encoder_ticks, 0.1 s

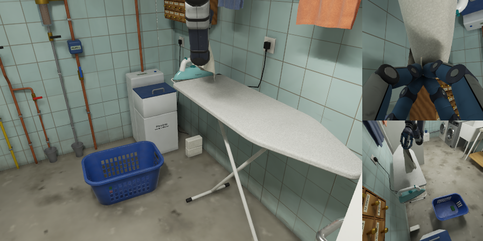R joints -44 29 131 1 -109 -47, 369 360 1239, 56 55 -62, -19 82 54, 5, tips 0 -10 147, 11 0 147, 0 11 147, -9 1 147. Torso joints 667. Base. Camera -662 -754 1466, 54 70 -47, 79 -62 -2
1544,2383,3539,2054,806,1518,5,0,-10,147,11,0,147,0,11,147,-9,1,147,667,0,0,2048

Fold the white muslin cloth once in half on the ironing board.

1605,2389,3529,2049,810,1524,0,0,5,138,-10,0,134,0,-9,135,10,0,135,667,0,0,2048
